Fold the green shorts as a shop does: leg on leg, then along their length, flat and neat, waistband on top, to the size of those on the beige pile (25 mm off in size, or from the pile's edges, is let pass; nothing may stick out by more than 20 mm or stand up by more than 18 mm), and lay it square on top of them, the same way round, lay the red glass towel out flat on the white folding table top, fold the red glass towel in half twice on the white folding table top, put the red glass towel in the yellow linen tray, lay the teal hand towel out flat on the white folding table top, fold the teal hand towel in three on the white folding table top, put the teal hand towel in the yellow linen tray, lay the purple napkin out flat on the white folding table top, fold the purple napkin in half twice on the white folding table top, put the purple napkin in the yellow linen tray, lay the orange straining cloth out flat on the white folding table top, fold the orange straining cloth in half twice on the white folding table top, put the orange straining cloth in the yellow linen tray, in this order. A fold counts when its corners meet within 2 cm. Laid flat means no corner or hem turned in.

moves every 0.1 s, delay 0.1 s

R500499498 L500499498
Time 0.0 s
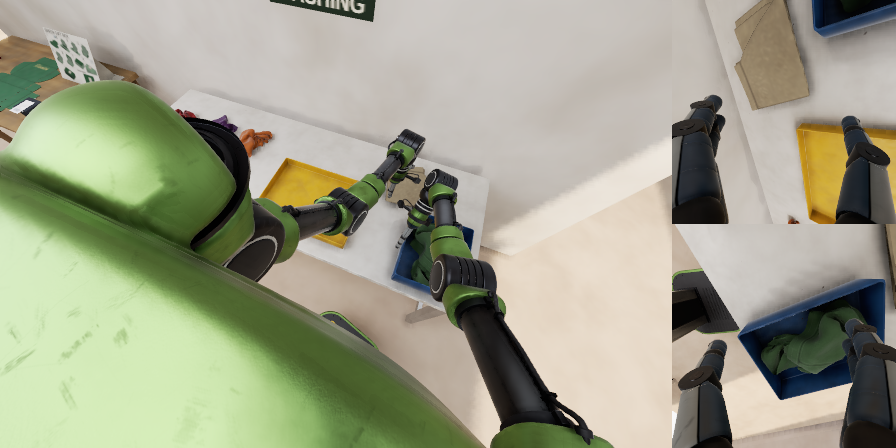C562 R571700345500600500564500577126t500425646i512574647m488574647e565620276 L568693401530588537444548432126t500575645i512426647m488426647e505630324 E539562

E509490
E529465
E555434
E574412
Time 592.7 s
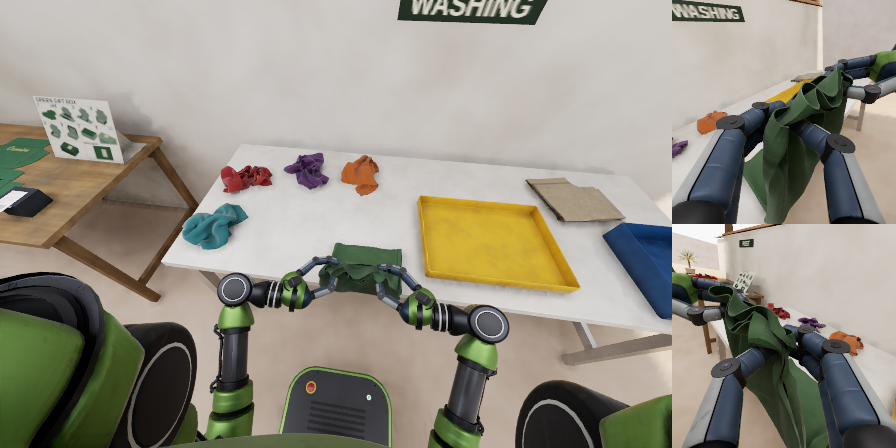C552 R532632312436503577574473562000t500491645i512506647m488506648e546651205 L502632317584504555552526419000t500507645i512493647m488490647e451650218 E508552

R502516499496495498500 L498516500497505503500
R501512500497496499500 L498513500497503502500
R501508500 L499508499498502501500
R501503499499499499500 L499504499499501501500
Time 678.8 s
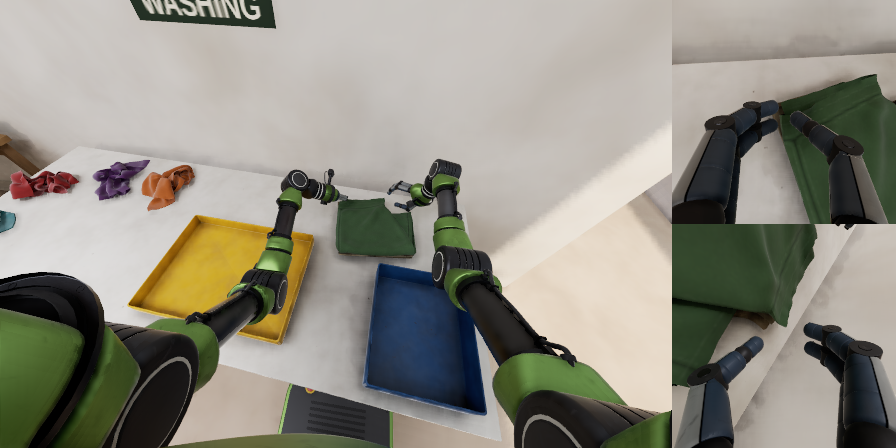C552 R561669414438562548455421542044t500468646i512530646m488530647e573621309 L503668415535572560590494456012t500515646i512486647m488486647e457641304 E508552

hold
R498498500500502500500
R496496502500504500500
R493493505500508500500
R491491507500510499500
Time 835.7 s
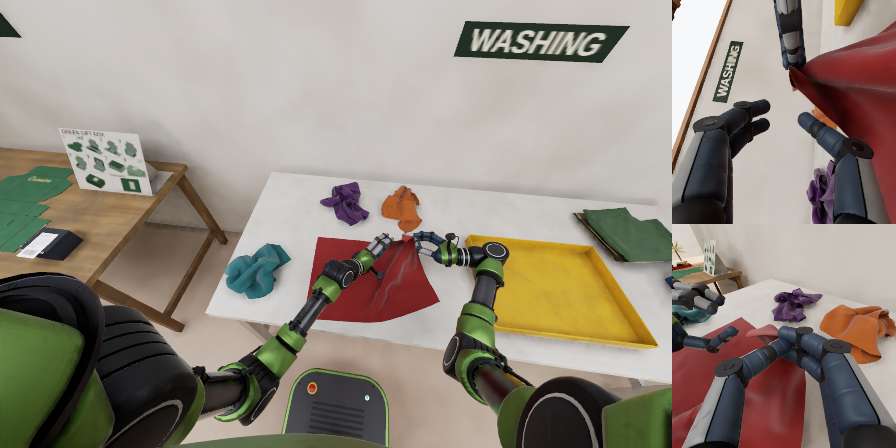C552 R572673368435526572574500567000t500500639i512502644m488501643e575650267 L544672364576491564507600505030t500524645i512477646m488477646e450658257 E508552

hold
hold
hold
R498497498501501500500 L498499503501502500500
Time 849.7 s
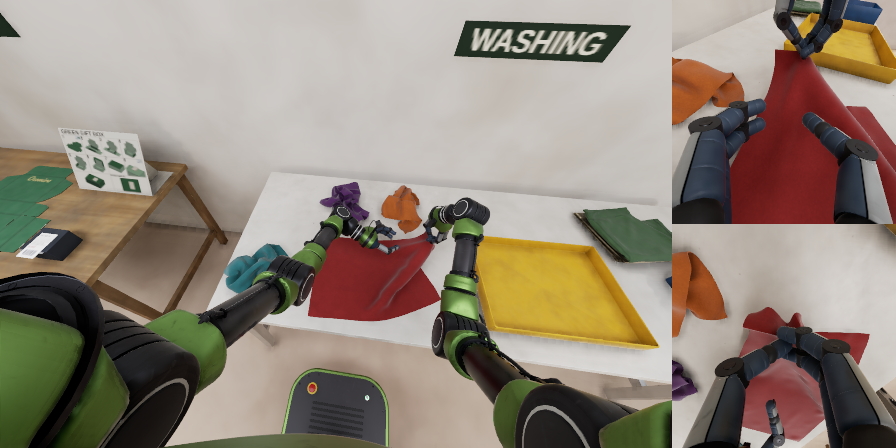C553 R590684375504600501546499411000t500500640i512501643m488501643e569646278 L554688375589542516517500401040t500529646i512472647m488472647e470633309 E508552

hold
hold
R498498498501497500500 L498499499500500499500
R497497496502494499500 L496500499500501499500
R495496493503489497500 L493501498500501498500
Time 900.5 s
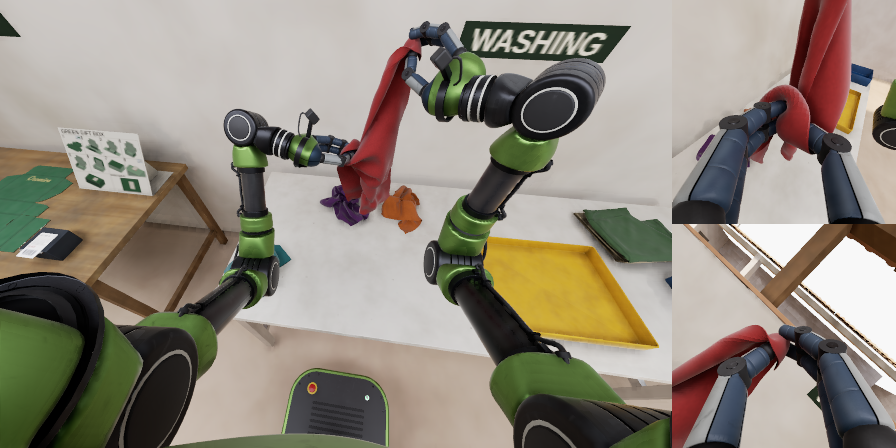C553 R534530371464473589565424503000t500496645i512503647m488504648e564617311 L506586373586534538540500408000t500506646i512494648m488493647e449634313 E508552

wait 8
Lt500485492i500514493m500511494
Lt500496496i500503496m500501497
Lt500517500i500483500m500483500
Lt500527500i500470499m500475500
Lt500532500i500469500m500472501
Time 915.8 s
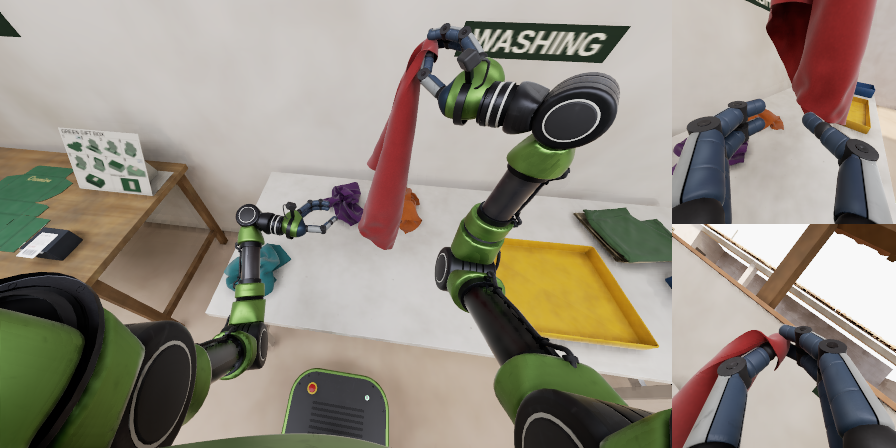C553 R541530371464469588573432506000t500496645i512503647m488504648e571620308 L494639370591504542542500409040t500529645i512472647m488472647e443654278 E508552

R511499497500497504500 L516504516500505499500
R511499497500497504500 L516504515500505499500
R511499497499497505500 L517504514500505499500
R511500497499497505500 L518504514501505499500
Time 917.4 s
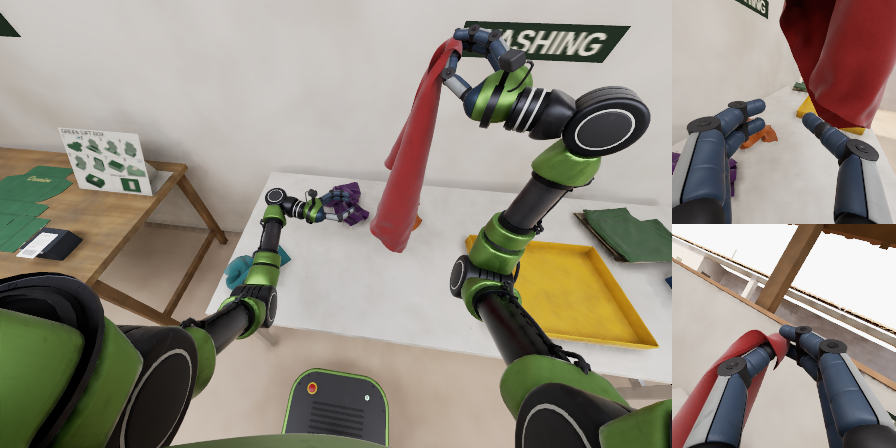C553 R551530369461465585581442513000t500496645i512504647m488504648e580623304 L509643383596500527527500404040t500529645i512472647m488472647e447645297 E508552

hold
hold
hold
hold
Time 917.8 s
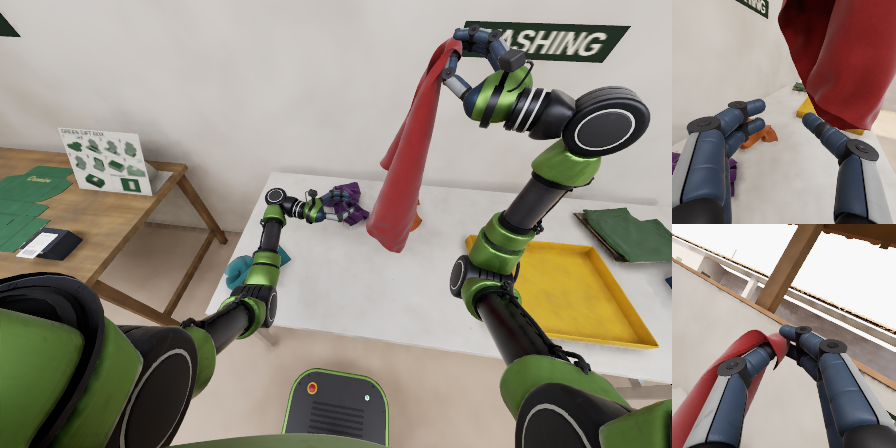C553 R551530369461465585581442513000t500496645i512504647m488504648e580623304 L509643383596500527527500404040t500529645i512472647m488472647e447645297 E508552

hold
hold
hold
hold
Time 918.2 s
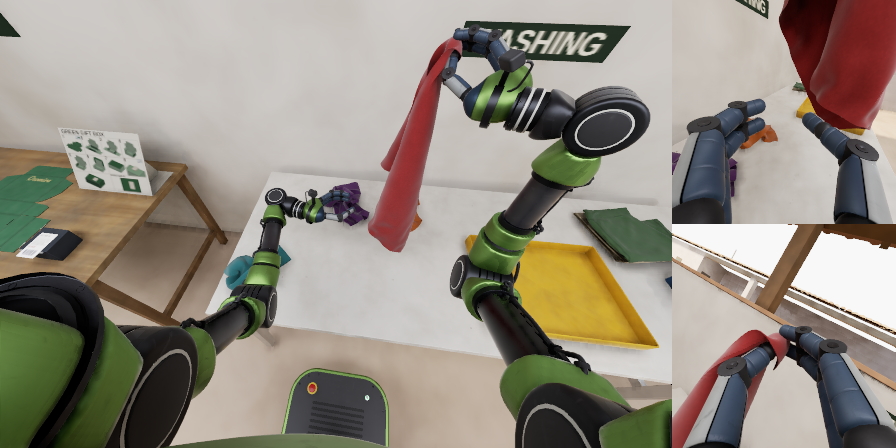C553 R551530369461465585581442513000t500496645i512504647m488504648e580623304 L509643383596500527527500404040t500529645i512472647m488472647e447645297 E508552

hold
hold
hold
hold
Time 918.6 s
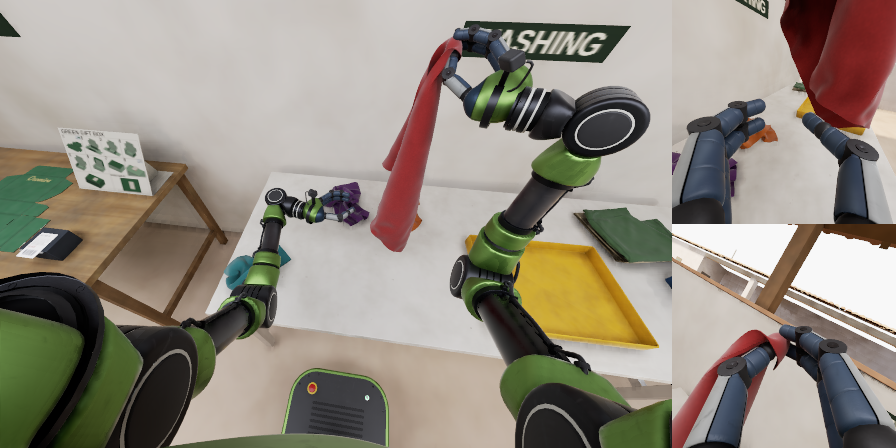C553 R551530369461465585581442513000t500496645i512504647m488504648e580623304 L509643383596500527527500404040t500529645i512472647m488472647e447645297 E508552

hold
hold
hold
hold
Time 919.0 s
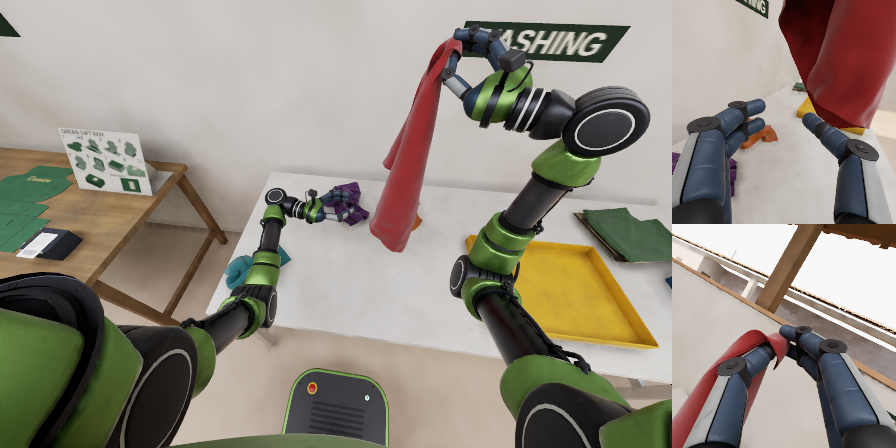C553 R551530369461465585581442513000t500496645i512504647m488504648e580623304 L509643383596500527527500404040t500529645i512472647m488472647e447645297 E508552

hold
hold
hold
hold
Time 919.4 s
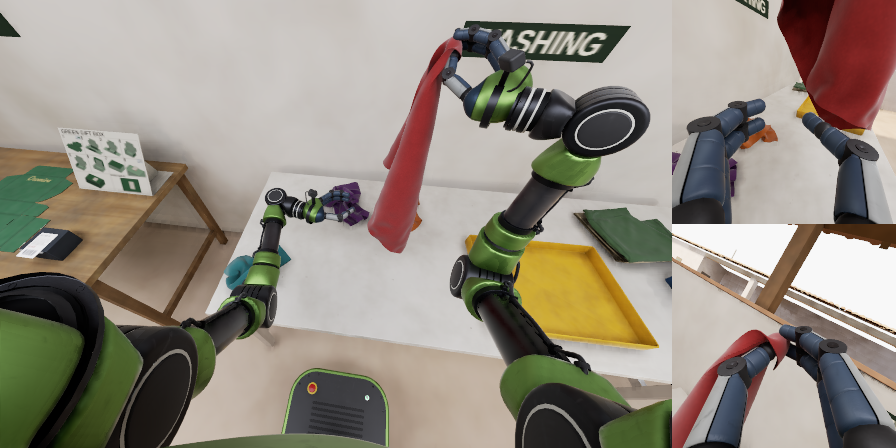C553 R551530369461465585581442513000t500496645i512504647m488504648e580623304 L509643383596500527527500404040t500529645i512472647m488472647e447645297 E508552

hold
hold
hold
hold
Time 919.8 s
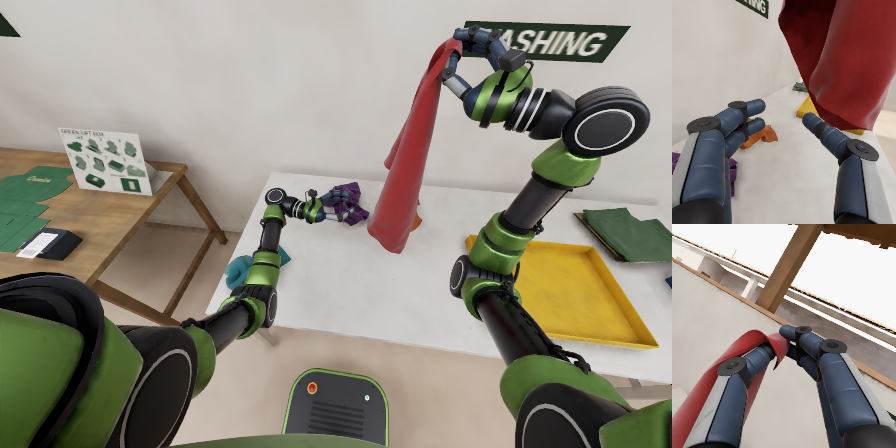C553 R551530369461465585581442513000t500496645i512504647m488504648e580623304 L509643383596500527527500404040t500529645i512472647m488472647e447645297 E508552

hold
hold
hold
hold
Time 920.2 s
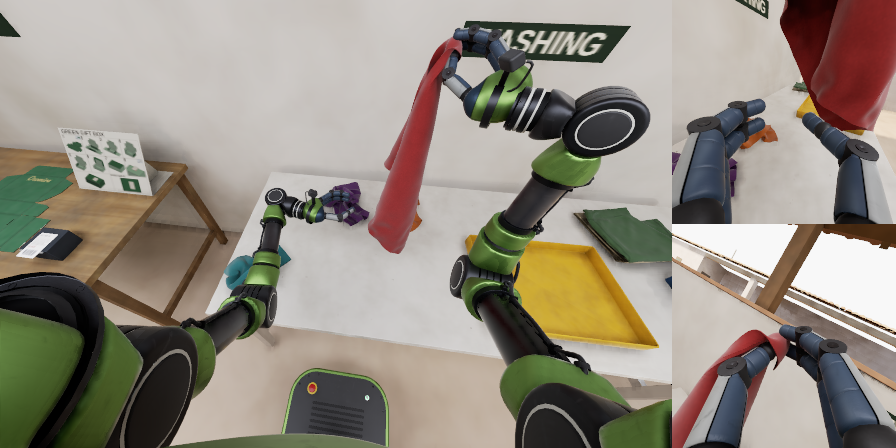C553 R551530369461465585581442513000t500496645i512504647m488504648e580623304 L509643383596500527527500404040t500529645i512472647m488472647e447645297 E508552

hold
hold
hold
hold
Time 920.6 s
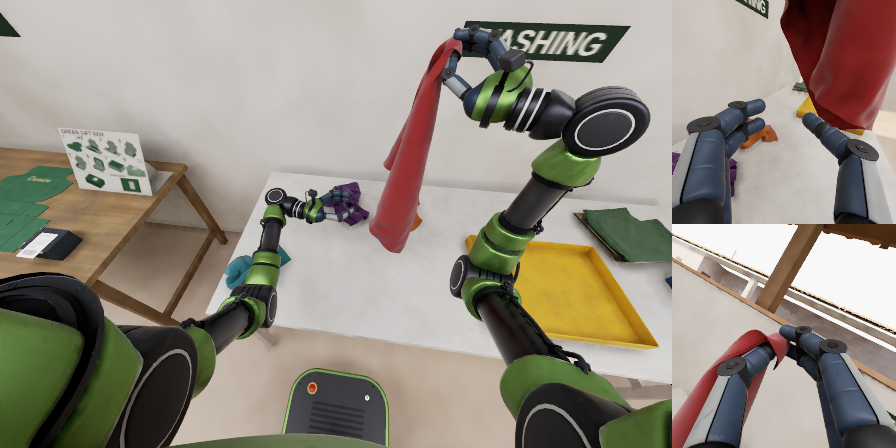C553 R551530369461465585581442513000t500496645i512504647m488504648e580623304 L509643383596500527527500404040t500529645i512472647m488472647e447645297 E508552

hold
hold
hold
hold
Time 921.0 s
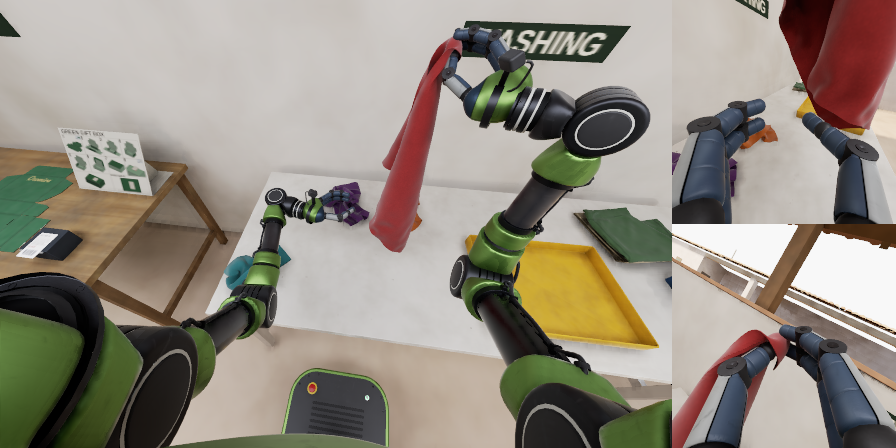C553 R551530369461465585581442513000t500496645i512504647m488504648e580623304 L509643383596500527527500404040t500529645i512472647m488472647e447645297 E508552

hold
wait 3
R500499499500503500500 L498499498500499500500
R500498499501507500500 L496499498
R500497500501512500500 L493499496500498500500
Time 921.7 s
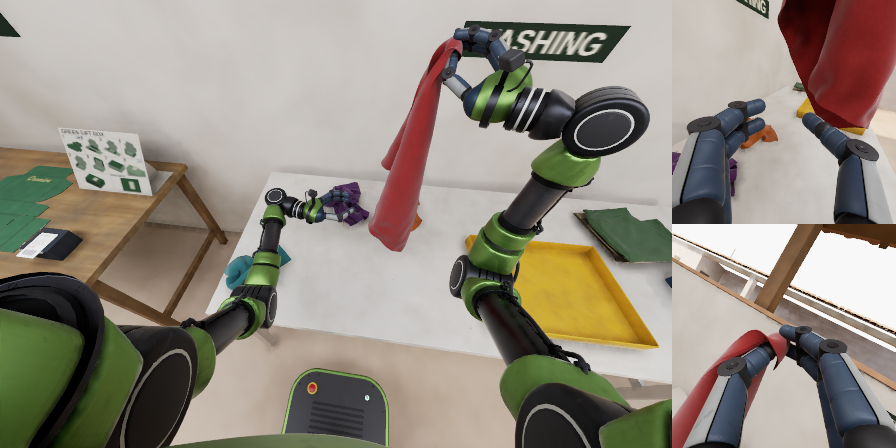C553 R551530369463465586581442512000t500496645i512504647m488504648e580623304 L509643382596500528528500404040t500529645i512472647m488472647e447646297 E508552

R500496499502516499500 L492499495501497500500
R501496500502519499500 L491499494500497500500
R501495500502519499500 L491498494500497500500
R502495500502519500500 L492498494500497500500
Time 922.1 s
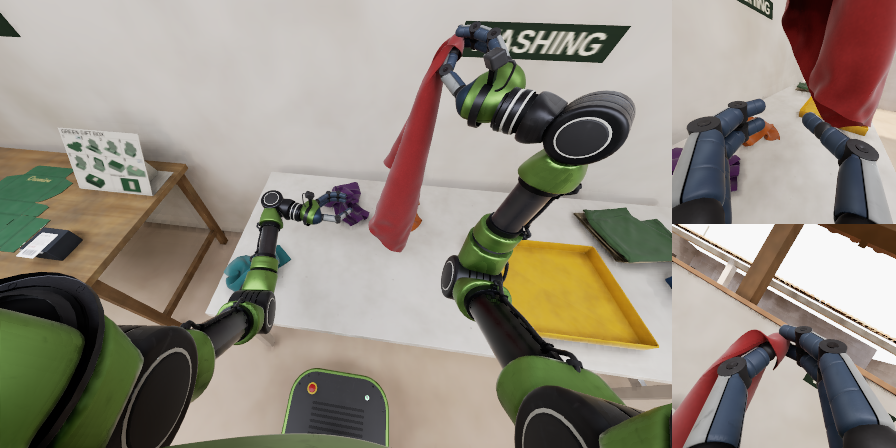C553 R552529370479464591581441495000t500496645i512503647m488504648e575624304 L506643381595500531531500405040t500529645i512472647m488472647e446647294 E508552

R502495500502520500500 L494498494500497500500
R502496500502520499500 L495498493500497500500
R502496500502520499500 L496498493500497500500
R502496500502520499500 L496498493500497500500
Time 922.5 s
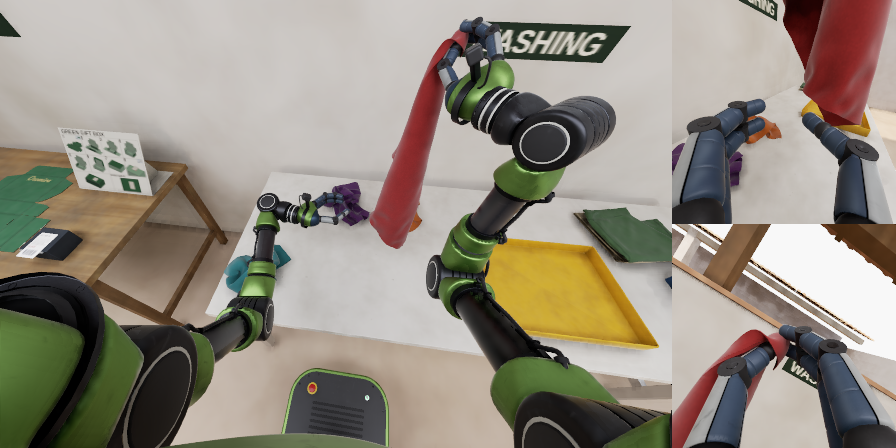C553 R553528371501462592577441475000t500496645i512503647m488504647e566624306 L504642380594501534534500406040t500529645i512472647m488472647e446649291 E508552

R502495500502520500500 L497498493501497500500
R502495500502520500500 L498497492501497500500
R503495500501519500500 L499498492500496500500
R503495500500519500500 L501497492500496500500
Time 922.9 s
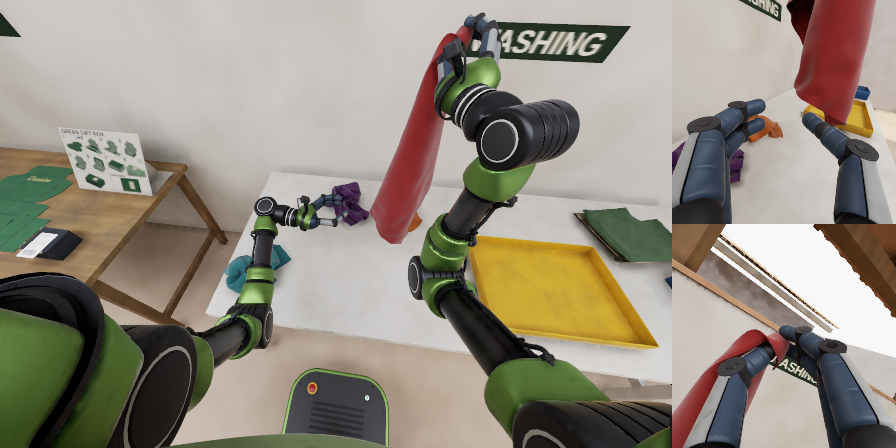C553 R554527371522459589568441456000t500496645i512503647m488504647e556625307 L503642377593501538538501407040t500529645i512472647m488472647e445651287 E508552

R504495501500520500500 L502497491500496500500
R503496501500520500500 L503497490500496500500
R503496501500520500500 L504497490500496500500
R503496501500520500500 L504497490500496500500
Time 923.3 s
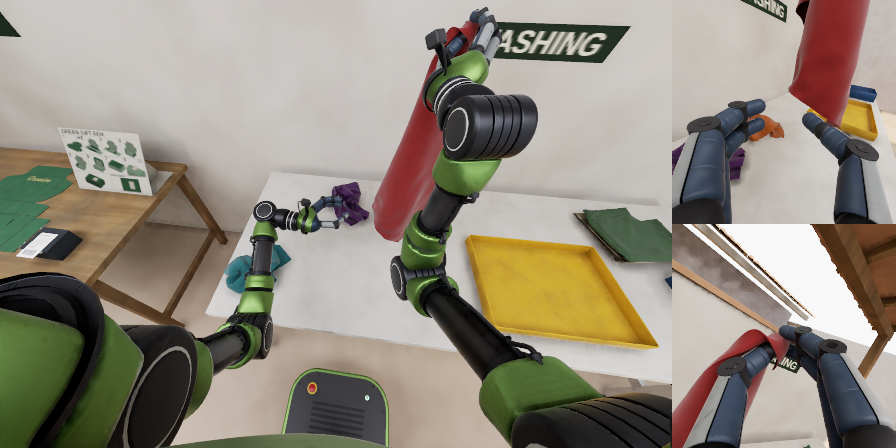C553 R556525372542459581556441442000t500496645i512503647m488504647e545623307 L503641375590501543543500410040t500529645i512472647m488472647e446653282 E508552

R504495500500520500500 L505497490500496500500
R504495501500520500500 L505497490500497500500
R504496501500520500500 L506497490501497500500
R504496501500520500500 L507497490501496500500
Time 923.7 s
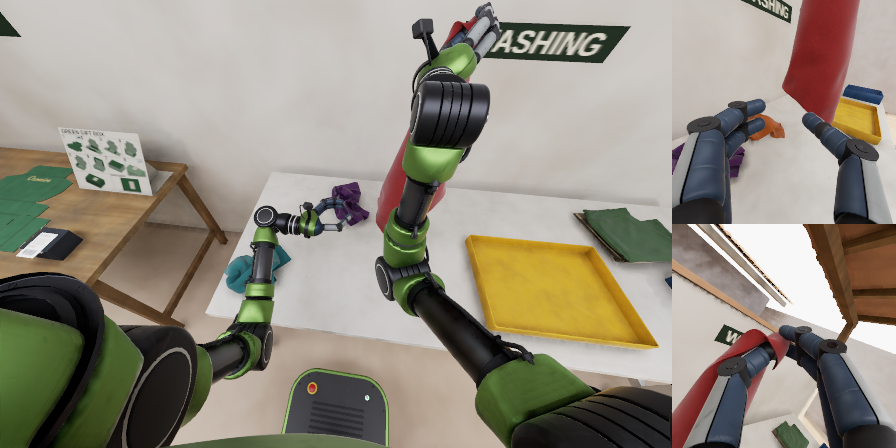C553 R558524373560459569541441430000t500496646i512503647m488504647e537621307 L505640372588501547547500412040t500529645i512472647m488472647e446654276 E508552

R505496501501520500500 L507496491500496500500
R505496501501520500500 L508496491500496500500
R505497502500519500500 L510496491500497500500
R505496502500519500500 L514496491500497500500
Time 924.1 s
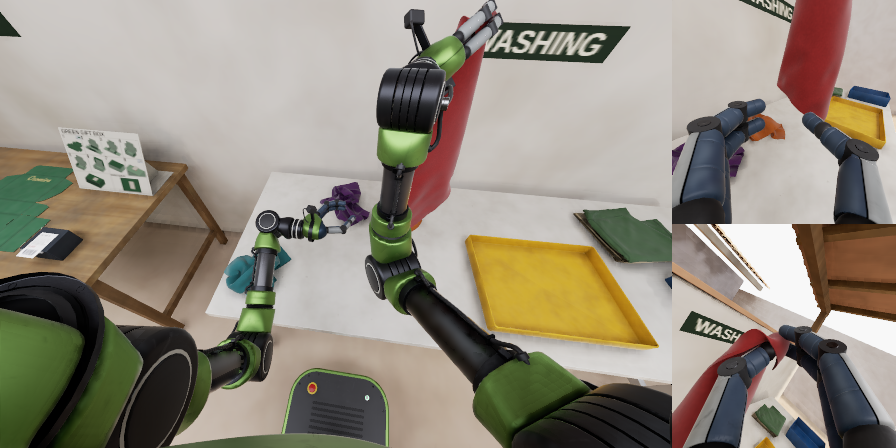C553 R560523373574459553523441422000t500496646i512503647m488504647e531618307 L507639369586501551551501414040t500529645i512472647m488472647e447656272 E508552

R506496502500519500500 L517496490500497500500
R506496501500520500500 L519496490500496500500
R506496501500520500500 L521496490501496499500
R506496501500519500500 L523496490501497499500
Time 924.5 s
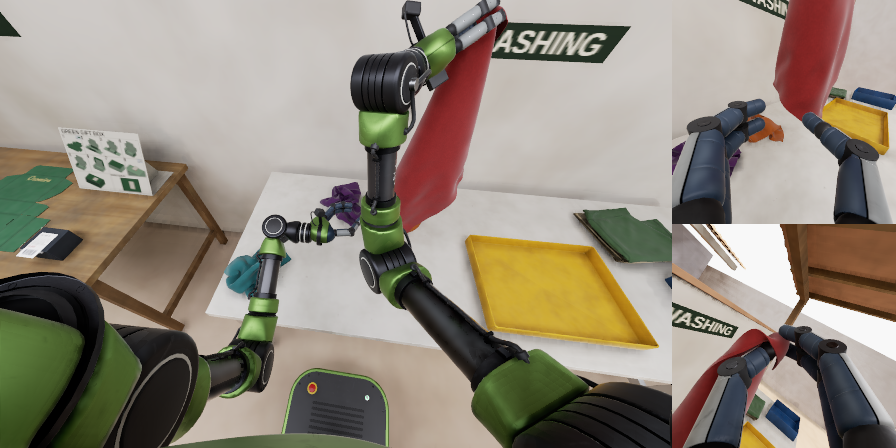C553 R562522374585459534504441419000t500496646i512503647m488504647e527614309 L513638367584501554554500416040t500529645i512472647m488472647e448657267 E508552

R506497502500519500500 L524496490500497500500
R507498502500519500500 L525496490500497500500
R507498502501520500500 L526495490500497500500
R507498501501519500500 L526496491500497500500
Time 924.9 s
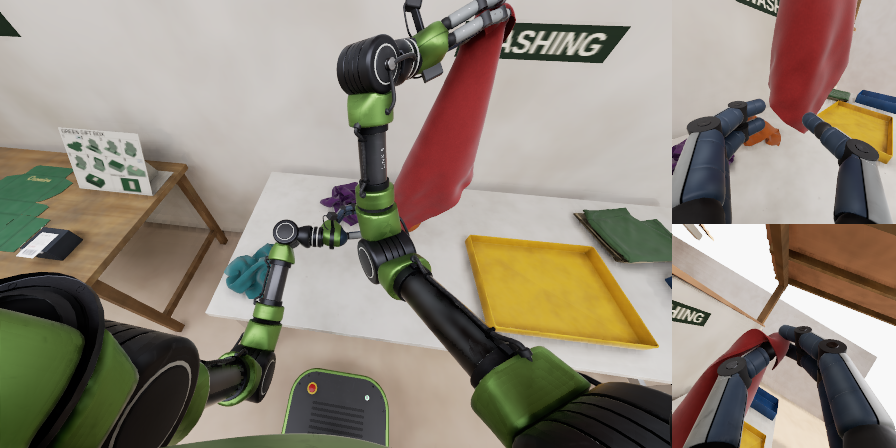C553 R564521375590459513485441421000t500496646i512503647m488504647e526609312 L521637364582501558558500418040t500529645i512472647m488472647e449657263 E508552

R507498501500519500500 L525496492500496500500
R507499501500519501500 L524496492
R507498501500519500500 L525496492501497500500
R507499501500520500500 L525496493501497500500
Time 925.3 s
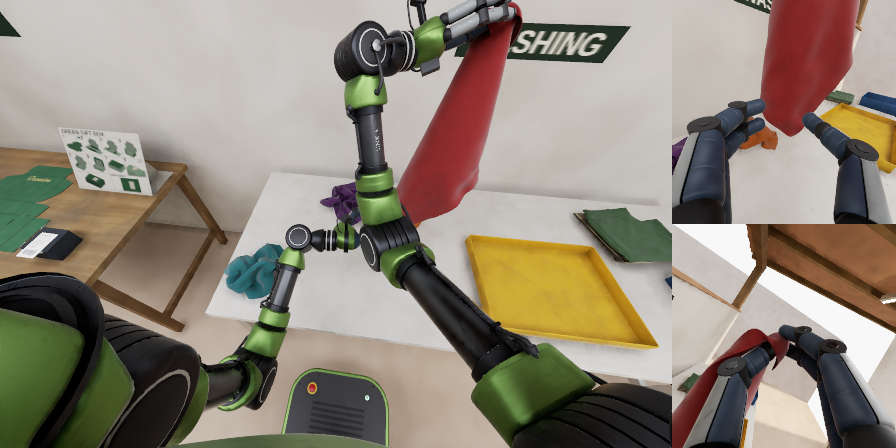C553 R566521375591459492467441426000t500496646i512503647m488504647e527602316 L530636361579501561561500421040t500529645i512472647m488472647e450657261 E508552

R507499501500519500500 L526496493500497500500
R508499500500519500500 L526496493500497500500
R508499500500519500500 L526496493500497500500
R508499500500520500500 L527496493500497500500
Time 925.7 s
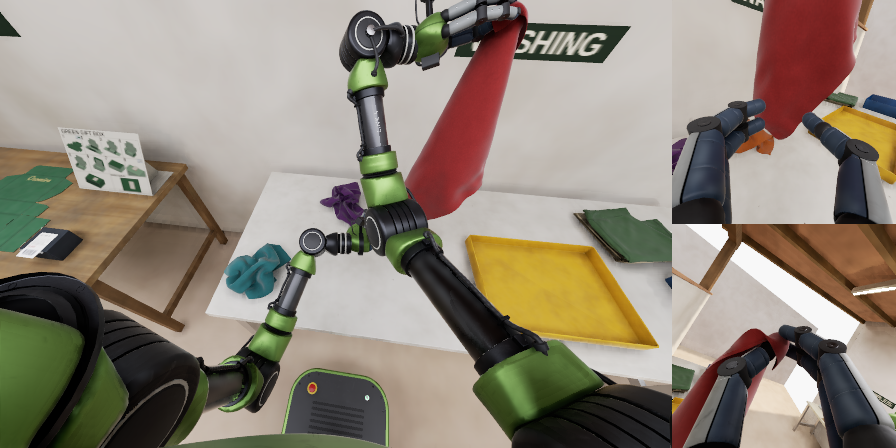C553 R568520376586459471450441436000t500496646i512503647m488504647e529594320 L539634359577501564564501423040t500529645i512472647m488472647e451657261 E508552

R508499501500519500500 L526496494500497500500
R507499500501516500500 L523497495
R505499500501512500500 L518498495500498500500
R503499499 L511498496
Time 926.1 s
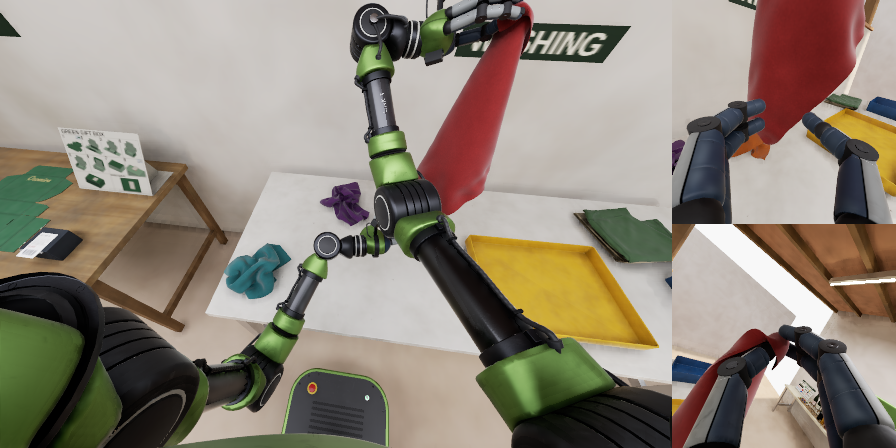C553 R570520376578459453438442448000t500496646i512503647m488504647e532584324 L547633358575501567566501425040t500529645i512472647m488472647e452657261 E508552

R502499498500503500500
hold
hold
hold
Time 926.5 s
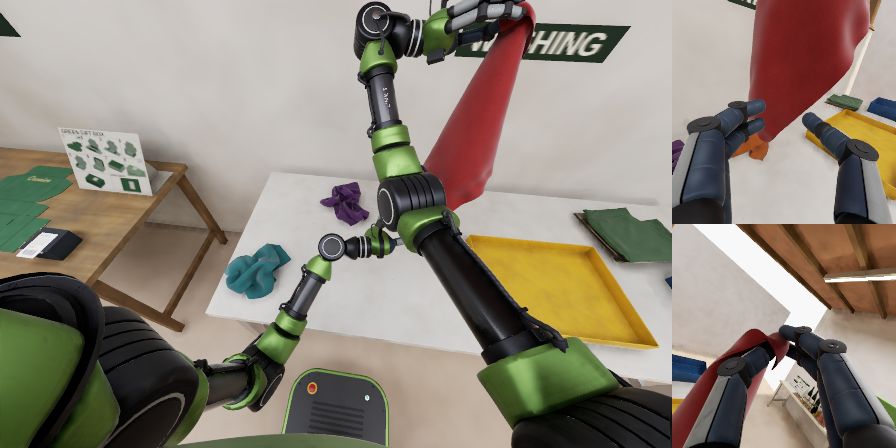C553 R571520376576459449435442451000t500496646i512503647m488504647e534580325 L549633357574501567567500426040t500529645i512472647m488472647e453657261 E508552

hold
R500499498
L500500499
hold
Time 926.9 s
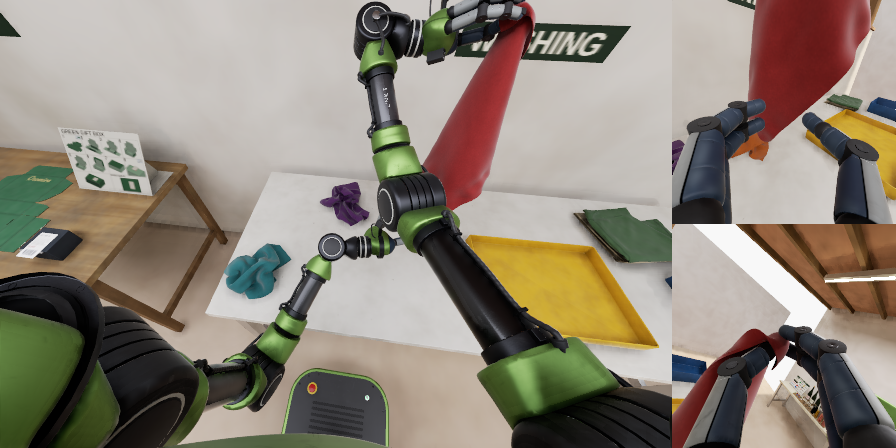C553 R571520376576459450436442451000t500496646i512503647m488504647e534580325 L549633357574501567567500426040t500529645i512472647m488472647e453657261 E508552

hold
hold
hold
hold
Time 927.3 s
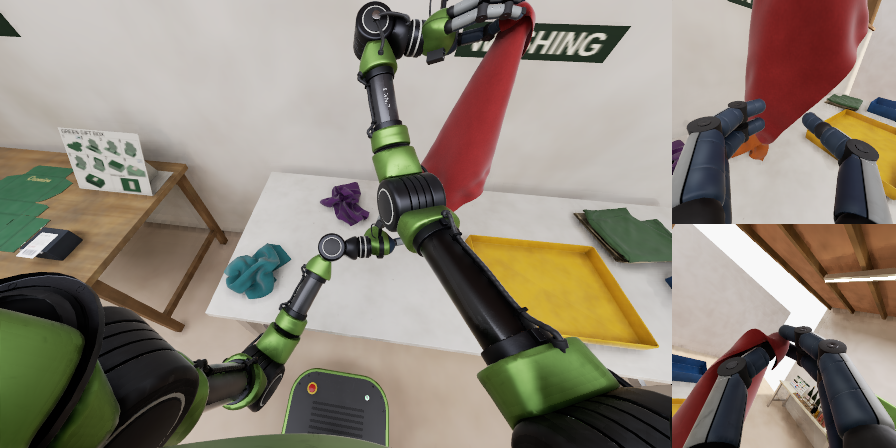C553 R571520376576459450436442451000t500496646i512503647m488504647e534580325 L549633357574501567567500426040t500529645i512472647m488472647e453657261 E508552

hold
hold
hold
hold
